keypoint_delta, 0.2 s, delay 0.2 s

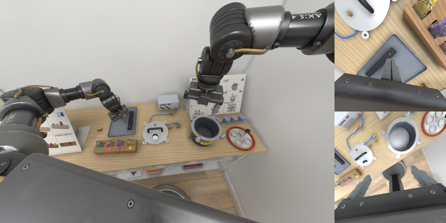R 133 357 307, 0 100 0, 97 0 -25, 110. L -283 623 434, 11 99 5, -79 11 -60, 1. Base. Camera 1491, 0 77 64, 100 0 0

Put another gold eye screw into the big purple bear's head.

R500500499500500501500500501 L494467409510500500489501505 B500500500
